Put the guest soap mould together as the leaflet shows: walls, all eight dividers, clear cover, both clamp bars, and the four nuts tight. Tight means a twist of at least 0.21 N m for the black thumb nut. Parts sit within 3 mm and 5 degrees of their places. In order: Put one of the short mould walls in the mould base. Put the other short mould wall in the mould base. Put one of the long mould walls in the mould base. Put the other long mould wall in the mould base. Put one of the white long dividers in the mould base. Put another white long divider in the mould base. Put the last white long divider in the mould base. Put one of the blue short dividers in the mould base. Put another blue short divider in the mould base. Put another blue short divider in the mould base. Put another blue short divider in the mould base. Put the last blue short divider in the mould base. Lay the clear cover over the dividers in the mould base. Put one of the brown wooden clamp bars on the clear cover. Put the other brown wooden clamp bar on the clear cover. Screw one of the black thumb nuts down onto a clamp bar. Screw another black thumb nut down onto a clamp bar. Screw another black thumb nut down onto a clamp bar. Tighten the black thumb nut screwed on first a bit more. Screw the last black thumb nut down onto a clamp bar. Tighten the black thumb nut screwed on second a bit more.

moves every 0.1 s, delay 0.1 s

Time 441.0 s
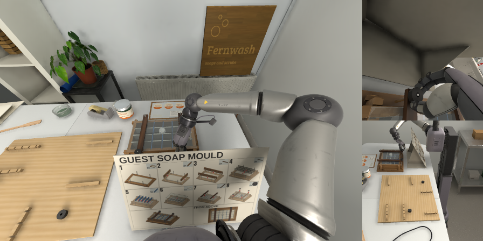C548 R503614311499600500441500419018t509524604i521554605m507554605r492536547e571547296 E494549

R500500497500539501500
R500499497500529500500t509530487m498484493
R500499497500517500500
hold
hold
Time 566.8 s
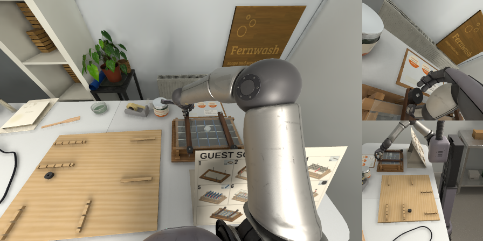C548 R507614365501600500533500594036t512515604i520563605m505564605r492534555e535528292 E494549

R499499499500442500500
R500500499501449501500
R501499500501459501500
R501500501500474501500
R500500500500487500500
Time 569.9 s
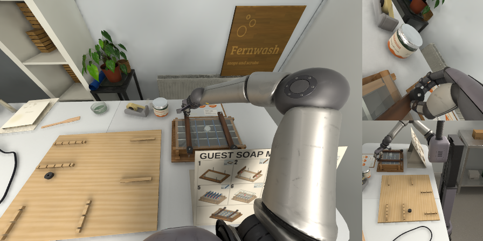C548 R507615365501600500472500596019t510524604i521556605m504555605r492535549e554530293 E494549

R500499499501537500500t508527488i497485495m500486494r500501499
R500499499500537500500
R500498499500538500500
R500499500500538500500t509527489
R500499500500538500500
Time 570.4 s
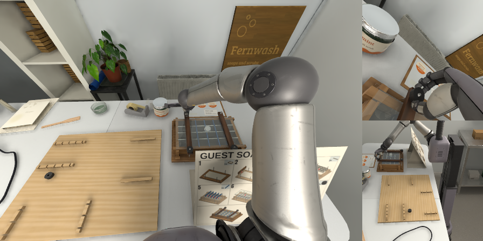C548 R507615365501600500519500598018t509525603i521555605m505555605r492536547e538527292 E494549

R500498499500537500500
R500499499500536499500t512528488
R500499499500530499500e478512505
R500499498500523500500
R501498498500516500500t514528488
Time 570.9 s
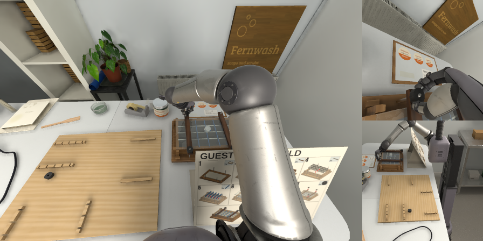C548 R507615365501600500570500571017t507525603i521554605m505555605r492536547e528531294 E494549

R501499498500514500500
R501499498500513500500
R500499498500513500500t515528488
R500499498500513500500
R500499499500513500500t516528487i496486495
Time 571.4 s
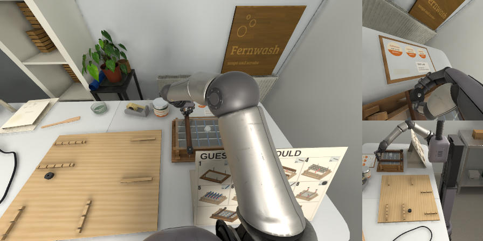C548 R507615365500600500584500555017t507525603i521554605m505555605r492536547e524534295 E494549

R500499499500513500500
R500499498500513500500t517528487
R500499499500498500500
hold
hold
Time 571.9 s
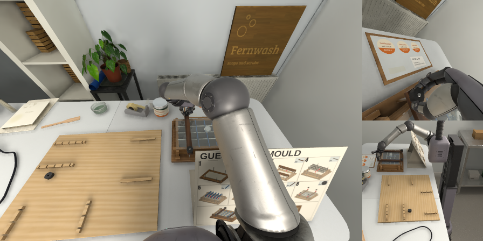C548 R507615365500600499591500541018t508524603i520554605m505555605r492536547e522537296 E494549

Rt516529486
hold
Rt512523491i498488496m500490496
Rt505508498i499496499m500496499
Rt500499500i500501500m500501500
R499499499t500498500i500502500m500502500
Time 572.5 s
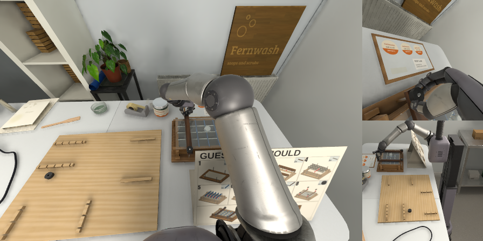C548 R507615365500600499588500548019t510524604i520555605m505555605r492536547e523536296 E494549

R499497499t501497500i500504500m500503500
R499488498500501500500t501497500i500504500m500504500
R500478495t503491500i500509500m500508500r500499504
R501476480500504500500t503493501i500506500m500506500r500498505
R501481462500508500500r500498506
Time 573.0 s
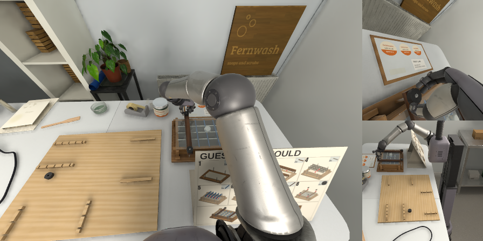C548 R507612365500600499589500546029t510519604i520561605m505560605r492535548e524535295 E494549

R502490447500511500500t501499500r500499505e500469474
R502495440500513500500e498470471
R503499437500513499500
R503500436500513499500
R503500436500513499500
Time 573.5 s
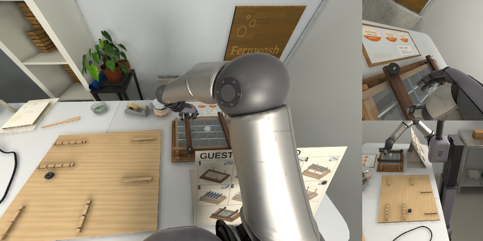C548 R508607345500600500594500533038t512514604i520564605m505564605r492534555e524522285 E494549

R503500437499513500500
R503500440499513500500e511484481
R503500445499512500500e516488488
R503503457499510500500e517494497
R502505470499507500500e511498501
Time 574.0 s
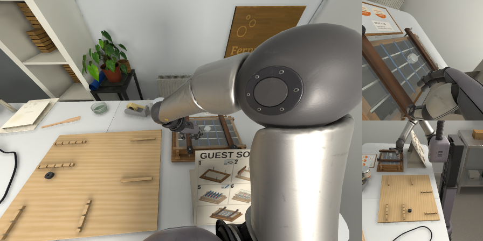C548 R510607320500600500599500515038t512514604i520564605m505564605r492534555e527514275 E494549

R500506483e505501503
hold
hold
hold
hold
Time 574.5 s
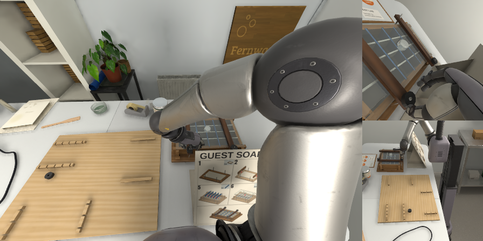C548 R510609311500600500600500509038t512514604i520564605m505564605r492534555e530514275 E494549

R498506499
R497512498
R497516497
R498515498
R499510499
hold
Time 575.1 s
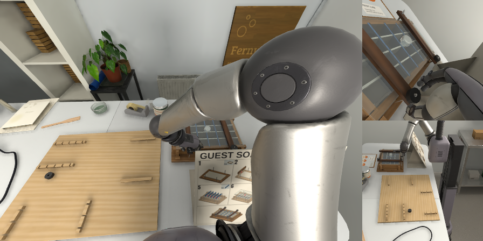C548 R510614311500600499600500509038t512514604i520564605m505564605r492534555e528516277 E494549

hold
R499500499
hold
Rt500504500i500496500m500496500
Rt500505500i500495500m500495500
R500499500i500495500m500495500
Rt500504500i500495500m500495500
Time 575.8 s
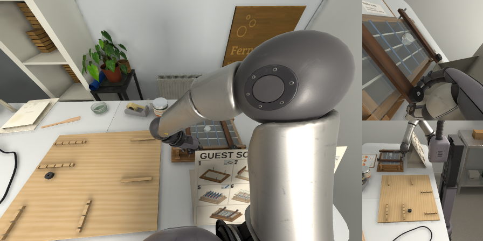C548 R510615311500600499600500509032t512517604i520562605m505561605r492534555e527516278 E494549

Rt500503500i500495500m500495500
Rt500503500i500495500m500495500
Rt500503500i499500500m500495500
Rt500499500i500498499m500499499
Rt501510498i499493498m500495498r500500499
Rt502521493i499487496m499490495r500500498
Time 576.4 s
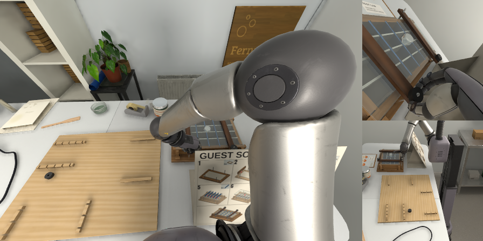C548 R510615311500600499600500509023t512521604i520557605m505555605r492534555e527516278 E494549

hold
Rt502520494i498488497m500489496r500500498
Rt502520494i498488497r500500498
Rr500500498
Rt502521493i498487496r500500498
R499500500500504500500
R499500500500509500500t502522492i497487496m499489495r500500498
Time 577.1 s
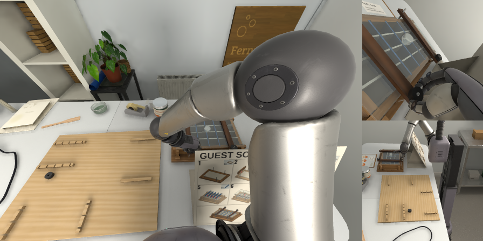C548 R510615311500600499600500509020t513523604i521556605m506554605r492534551e527516278 E494549

R499500500500515500500t502524491i497486495r500500498
R499499500500521500500m499488495
R500499500500528500500i497485495r500501498
R499499500500533500500t505525490e507511516
R500499500500536500500
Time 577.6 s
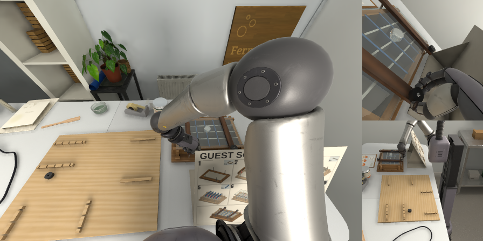C548 R510615311500600499598500481018t509523604i521555605m505553605r492534548e527518281 E494549

R500499499500537500500t507519494i498489497m500491496r500501499e520516522
R500499499500538500500e529519525
R499499499500538500500t508519494r500501499e538523527
R500499499500538500500t508522492i497487496m500490496e540525525
R500499499500537500500t508525490i497486495m500488495e540525520
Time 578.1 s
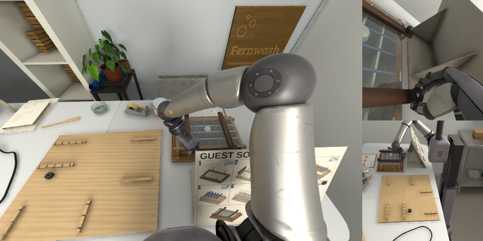C548 R510615311500600499573500432018t509523604i521555605m505553605r492536547e536525290 E494549

R500499499500537500500t509528488i497484494m499487494e538523515
R500499499500537500500e539523512
R500499499500538500500e541525509
R501499499500538500500t510528488e540523505
R501499499500538500500e539522501
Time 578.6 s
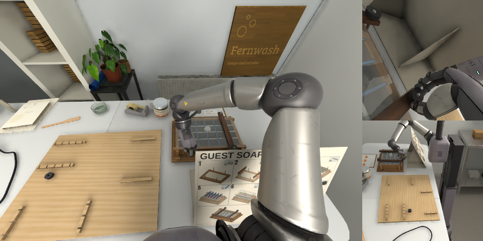C548 R510615311500600500532500405017t509524604i521554605m504552605r492536547e552535297 E494549

R501499498500538500500e538520498
R501499498500538500500e537517494
R501499498500536500500
R500499498500525500500t513528488
R500499498500513500500
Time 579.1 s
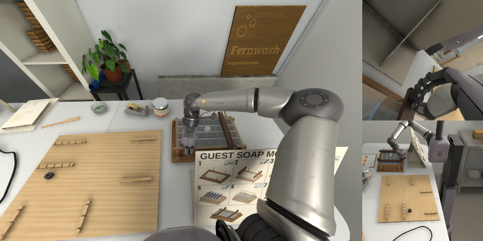C548 R510615311500600499473499404017t507524603i521553605m504553605r492536547e568543296 E494549

hold
hold
Rt515528487i496485494
Rt512522492i497488496m500491496
R500499498501500500500t504508499i499496499m500497499
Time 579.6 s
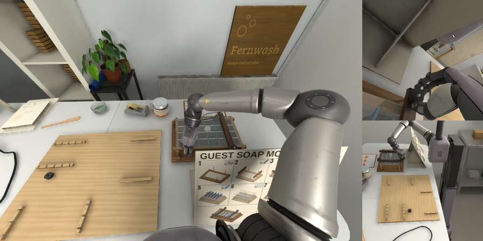C548 R510615311500600499466499406017t508524603i521554605m504553605r492536547e570543295 E494549

R500499498501499500500t499499500i501501500m500501500
R500499498501494500500t500498500i501502500m500502500
R500499499500486500500t501497500i500503500m500503500
R500499499500475500500t501497500i500504500m500504500
R499499500500465500500t504493500i499508500m501509500r500499504
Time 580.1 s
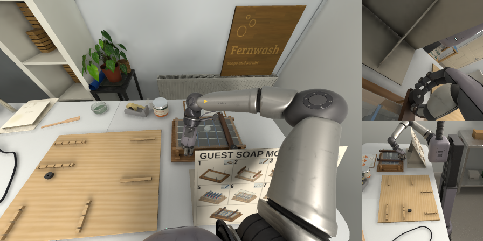C548 R510615311500600499475499403023t507520604i522556605m504556605r492536547e569543295 E494549

R498500499501454500500t505494500r500498505
R498500499500446500500t504496501m501505500r500498506
R498499499500441500500t503499501i499502500r500499505
R499499499500439499500r500500504
R499499499500439499500t501501500
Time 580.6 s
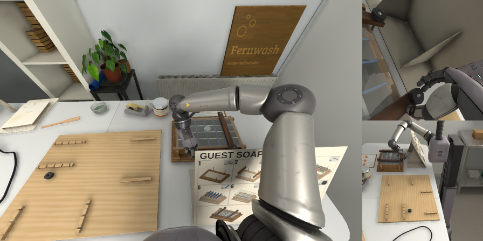C548 R510614311499600499546500411037t512514605i520564605m505563605r492534553e558543300 E494549

R499499499500439500500
R499499499500439500500
R499500499500440500500
R499500499501448500500
R499499499501460500500
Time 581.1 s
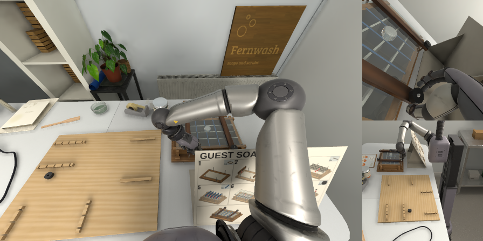C548 R510615311500600499596500473036t512515604i520564605m505563605r492534555e551540300 E494549

R499499499500477500500
R499499499500489500500
hold
hold
hold
